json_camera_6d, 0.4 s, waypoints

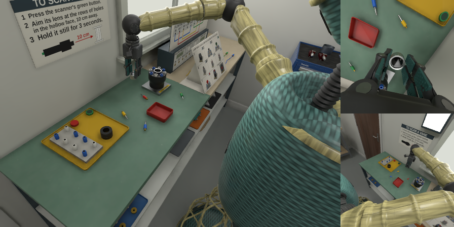R -189 -212 1014, -10 74 66, -93 -31 21, 36. Camera 743, 10 -74 -66
{"arm": {"position": [-0.189, -0.212, 1.014], "rotation": [-0.361, 0.593, -0.720, -0.927, -0.314, 0.206], "gripper": 0.036}}

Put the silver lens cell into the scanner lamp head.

{"arm": {"position": [-0.099, -0.298, 1.085], "rotation": [-0.700, 0.422, -0.576, -0.707, -0.522, 0.477], "gripper": 0.026}}
